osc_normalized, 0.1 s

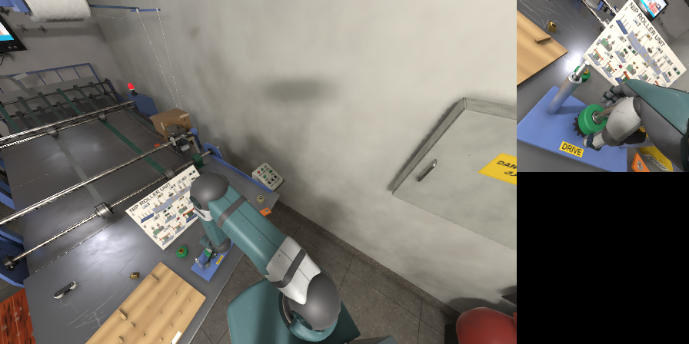R 444 261 93, 1 0 -100, 84 53 1, 72, tips 15 3 124, 24 90 125, 7 90 125. Base. Camera 18 147 992, 68 -24 -69, -33 -94 0

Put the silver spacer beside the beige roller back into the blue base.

[0.001, 0.004, 0.101, 0.000, 0.000, 0.000, -0.51, 0.000, 0.000, 0.000, 0.000, 0.000, 0.000, 0.000, 0.000, 0.000, 0.000, 0.000, 0.000]
